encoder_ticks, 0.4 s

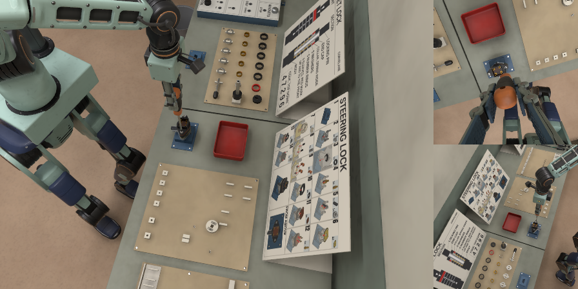R joints 38 36 81 117 -40 63 -135, 393 172 1047, 0 0 -100, 30 -95 0, 31. Torso joints 398. Base. Camera 762 -244 1768, -24 42 -87, 87 50 0
2477,2456,2969,3379,1588,2765,509,31,398,0,0,2048

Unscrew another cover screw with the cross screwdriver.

2462,2408,2929,3376,1639,2742,669,22,398,0,0,2048
